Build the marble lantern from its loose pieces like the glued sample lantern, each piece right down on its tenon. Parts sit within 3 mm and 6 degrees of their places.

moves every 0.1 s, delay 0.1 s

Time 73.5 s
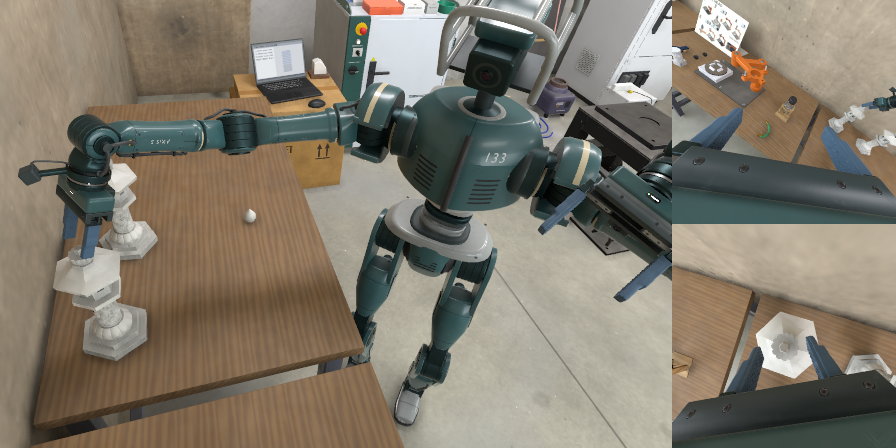C543 R394657390473591469426501567060e458633457 L588598343428549451436479574110e674629360

R519496536500511500500 L500500500519487514500
R522507542500513500500 L500500501519486515500
R524515544500516500500 L500499501520485515500
R525521543500517500500 L500500500521485516500
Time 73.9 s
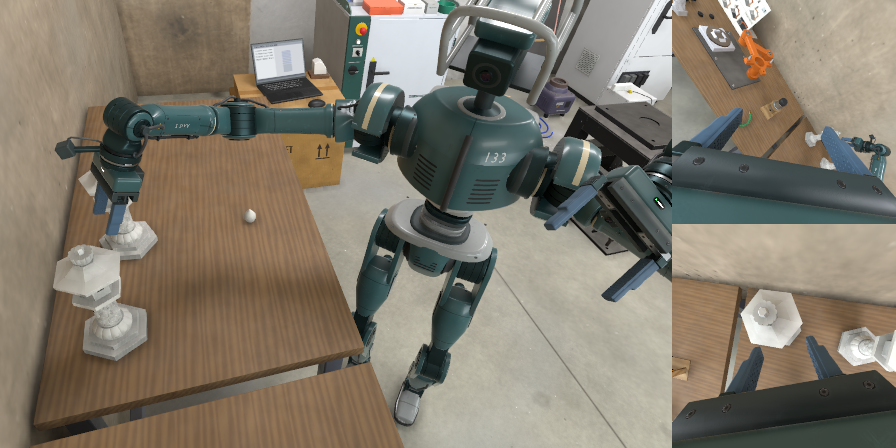C543 R403656406467591475439500579060e456636476 L588598343428549451431445547110e674629360

R523525541500518499500 L500500500522484516500
R522526540500518499500 L500500500523484516500
R521525539500519499500 L500500500523484517500
R521524537500519499500 L500500500522484517500
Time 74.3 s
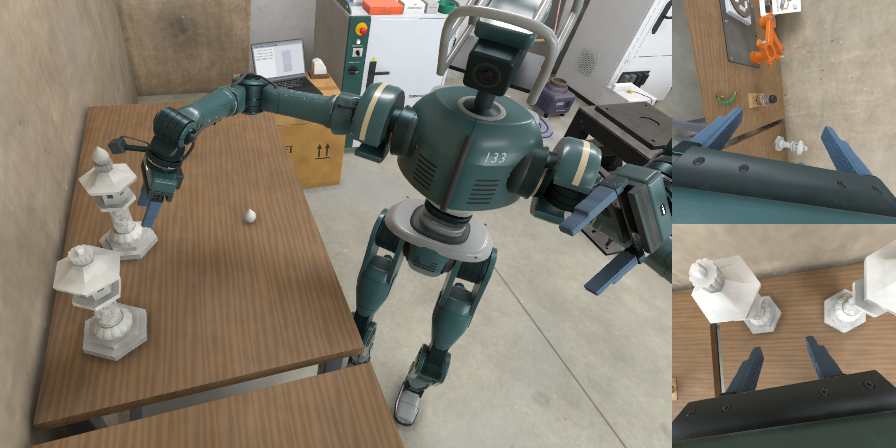C543 R414667424461591485463500593060e459631500 L588598343428550451440420507110e673630360

R520523536501518499500 L500500499522484516500
R519523536501518499500 L500501499521485516500
R520523536500519500500 L500500500521485516500
R520523537500519500500 L500500501520485515500
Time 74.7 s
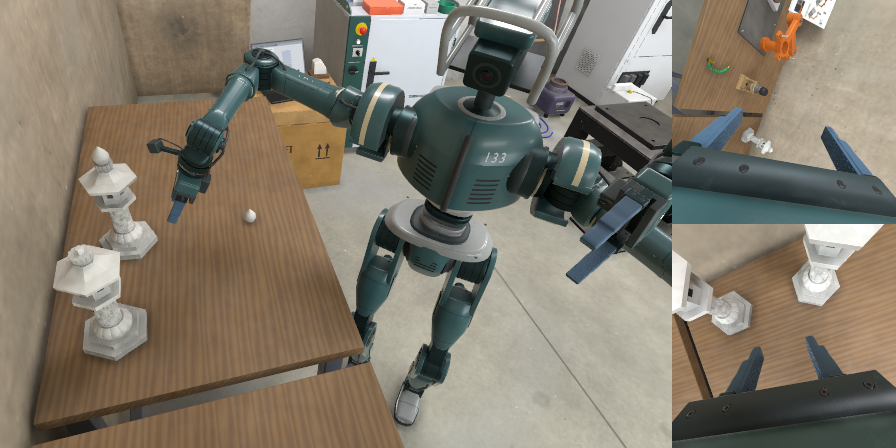C543 R424677439458591497491500600060e465620512 L588598343428549451464413466110e672630359

R520523537500518500500 L500500500519486514500
R521523537500518499500e511488513 L500500500518488513500
R521523537501518499500 L500500500517489512500
R522524538501518500500 L500500500515489511500
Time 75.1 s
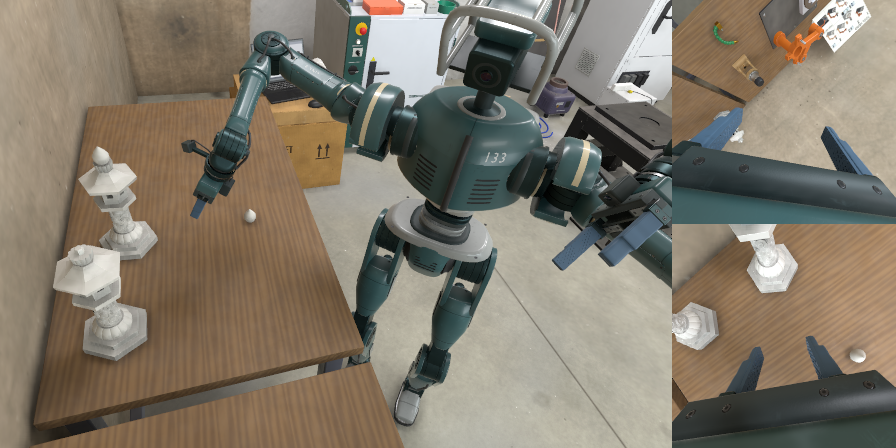C543 R434687455459591508520500598060e470612519 L588598343428549451491424436110e672631359

R523525540500519500500 L500500500513490510500
R524526541500518500500 L500500500508495506500
R524526541500517500500
R524526541500515500500 L500500500500500500500
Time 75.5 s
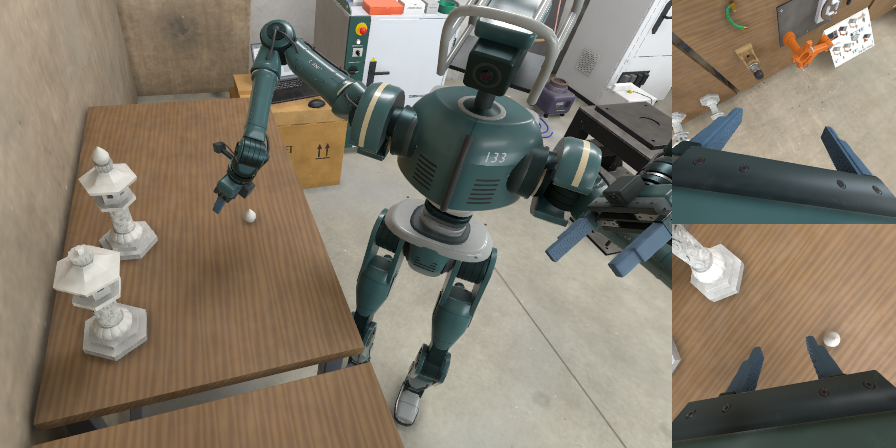C543 R445699473462590520546500589060e475607523 L588598343428549451507435424110e671631359

R523526540501513500500
R520525534501508500500
R516522526500503500500
R510517516500501499500
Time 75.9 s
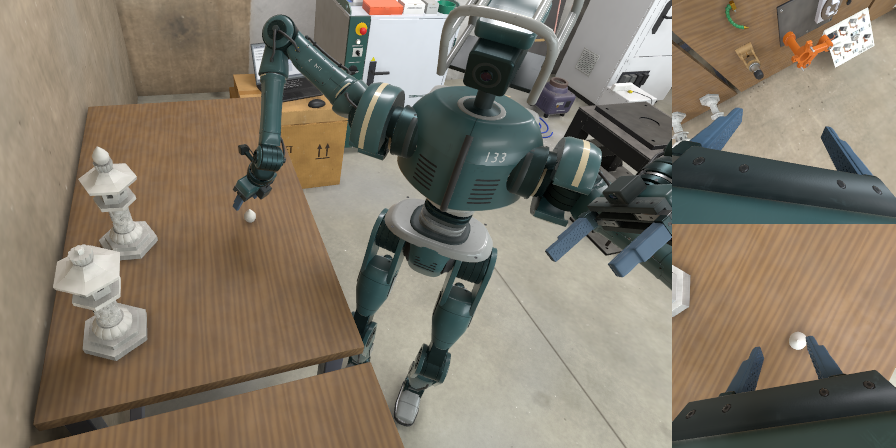C543 R455710489465590526559500580060e477604524 L588598343428549451507435424110e671631359

R504511507
R501507503
R501504501
hold
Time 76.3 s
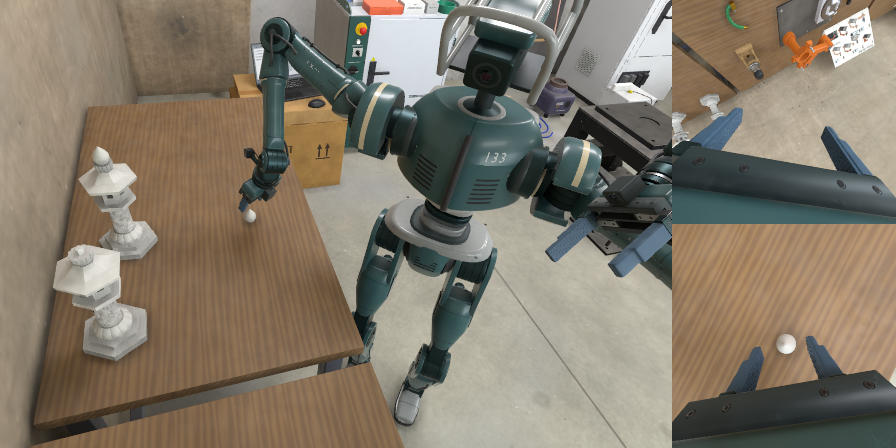C543 R457714492466590526560499580060e476605523 L588598343428549451507435424110e671631359

R500501500
hold
hold
hold
R498507501
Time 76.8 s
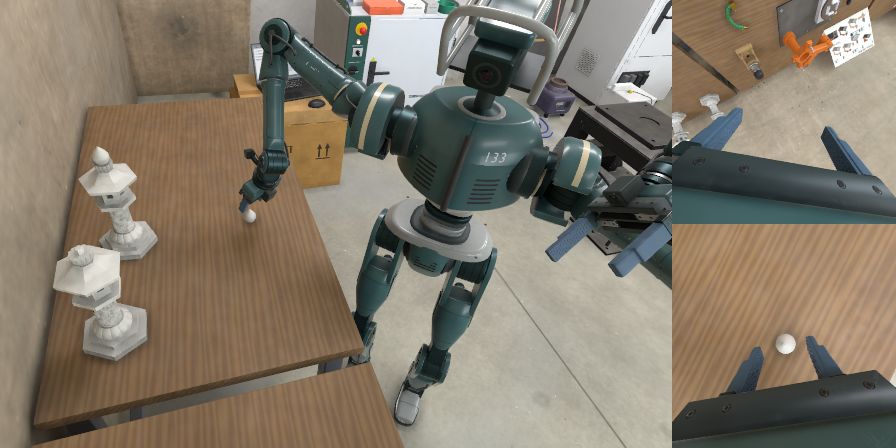C543 R457715492466590526560499580060e476605523 L588598343428549451507435424110e671631359

R496516502500500501500
R496523502 L499500500
R498525501
R499522501
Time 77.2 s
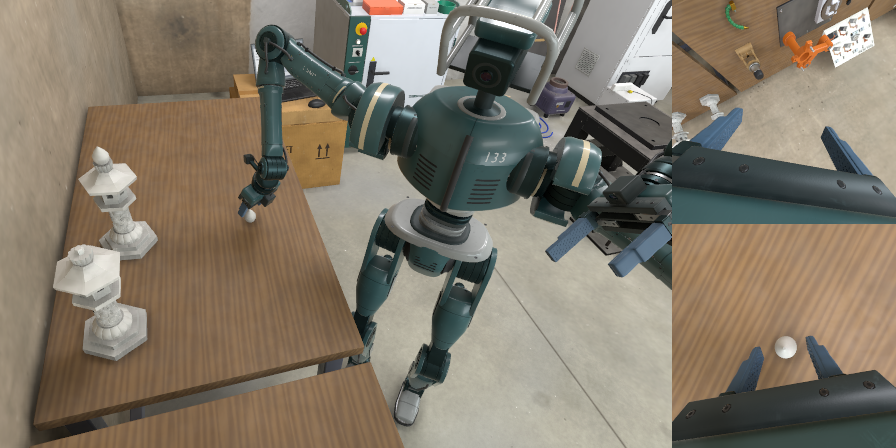C543 R456721493465590526560500580060e472610521 L588598343428549451507435424110e671631359

R499517501
R499509501
R500503500
R500500500
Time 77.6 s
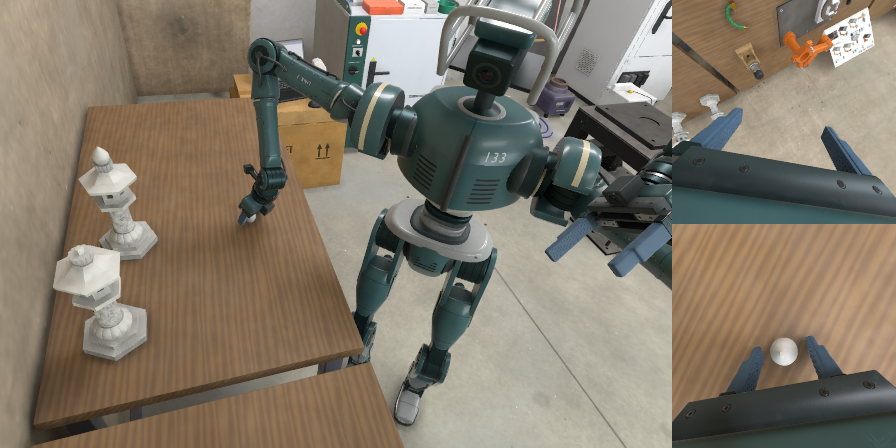C543 R455729493465590526560500580060e469615518 L588598343428549451507435424110e671631359

R500500500500500500460
R500500500500500500460
R500500500500500500460
R500500500500500500460
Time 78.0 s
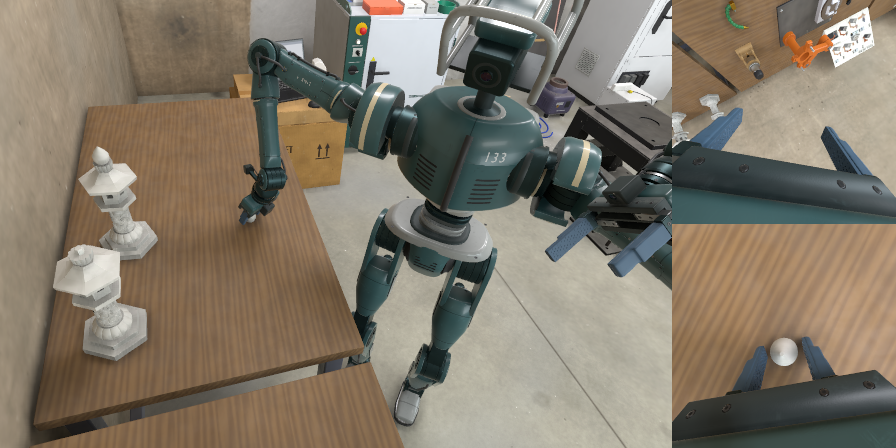C543 R455729493465590526560500580045e469615518 L588598343428549451507435424110e671631359

R500500500500500500464
hold
hold
hold
R500490498 L491505500
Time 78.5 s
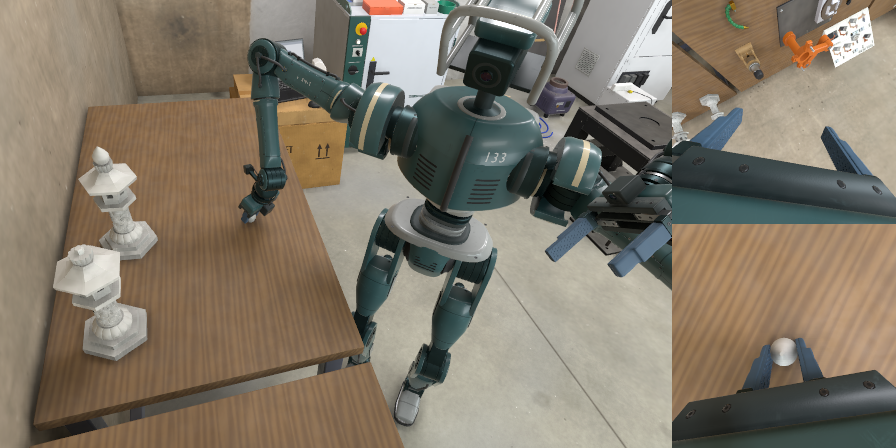C543 R455729493465590526560500580033e469615518 L588598343428549451507435424110e671631359

R500480493 L480511501
R500474480500497500500 L467517501499503504500
R500471468500493500500 L456521501498506508500
R500470459500489500500 L451524502498508510500
